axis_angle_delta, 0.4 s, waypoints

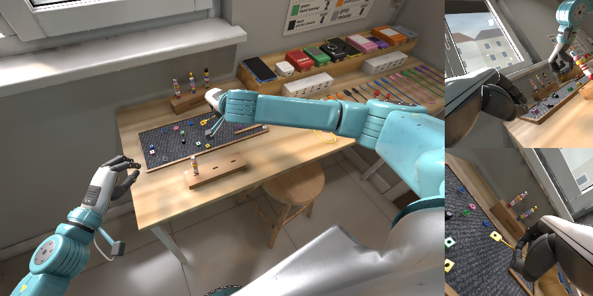R 591 -258 57, 26 -19 -95, 97 1 26, 0, tips 18 39 106, 20 51 108, 6 44 64. L 519 21 55, 50 -64 -59, -54 30 -79, 2, tips 15 -38 124, 21 -55 125, 4 -56 125. Base. Camera 165 -36 524, 52 -29 -80, -49 -87 0

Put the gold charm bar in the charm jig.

right position: -3.2 1.6 2.2; rotation: -0.54 -0.32 0.78 26.4; thumb: 0.0 0.3 -0.1; index: 0.0 -0.2 -0.2; middle: 0.0 0.0 0.0
left position: 0.0 0.0 0.0; gripper: 0.2; thumb: 0.0 0.0 0.0; index: 0.0 0.0 0.0; middle: 0.0 0.0 0.0
base: 0.0 0.0 0.0
